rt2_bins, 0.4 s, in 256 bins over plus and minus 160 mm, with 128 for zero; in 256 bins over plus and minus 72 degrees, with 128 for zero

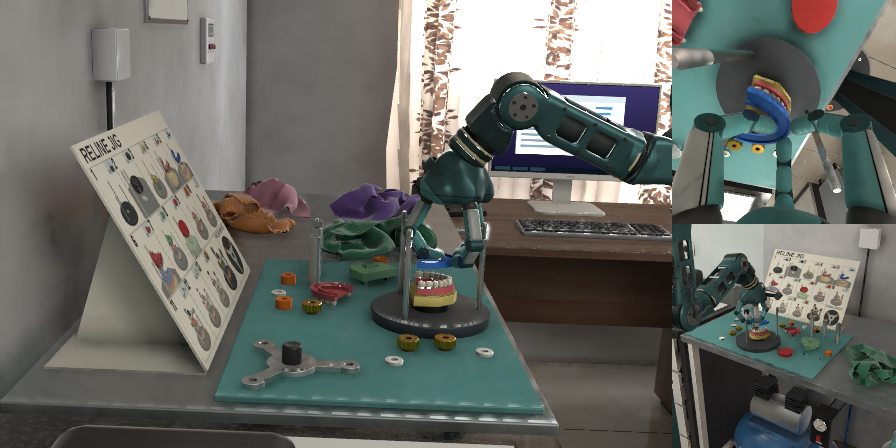R 394 13 87, 0 0 -100, -98 17 0, 17, tips 0 -18 136, 15 8 136, -14 8 135. Base. Camera 539 1128 400, 2 -97 -23, -100 -2 3

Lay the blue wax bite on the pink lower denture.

0 128 128 113 128 128 133 250 128 128 128 128 128 128 128 128 128 128 128 128
